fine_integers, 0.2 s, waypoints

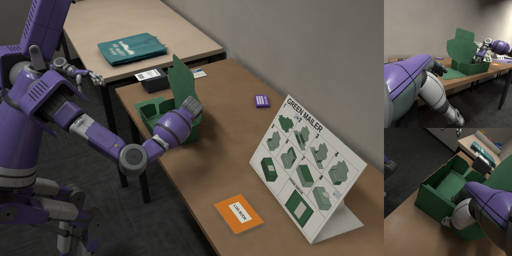R 480 -301 817, -2 1 -100, 17 99 1, 3, tips 15 39 124, 21 58 125, 4 57 124, -13 56 121. L 387 266 852, -14 -78 -62, -78 47 -42, 96, tips 15 12 123, 21 -106 124, 4 -106 125, -12 -107 121. Base. Camera -275 -1450 1818, 48 67 -57, 78 -62 -7
48030,-30081,81697,-2642,-31131,-101,304,1519,3917,12382,2094,5760,12537,424,5682,12369,-1253,5607,12084,38740,26645,85219,9917,-22443,9912,9600,1488,1184,12262,2113,-10584,12416,427,-10642,12523,-1239,-10713,12136,0,0,0

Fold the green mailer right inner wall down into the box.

49558,-29263,81730,-890,-31270,2,33,1674,7407,10487,1929,3464,11457,523,4628,11812,-1202,5436,12003,38366,26145,84180,10475,-20595,10845,9600,1498,1203,12289,2103,-10506,12414,399,-10590,12509,-1231,-10692,12112,-7,15,-2
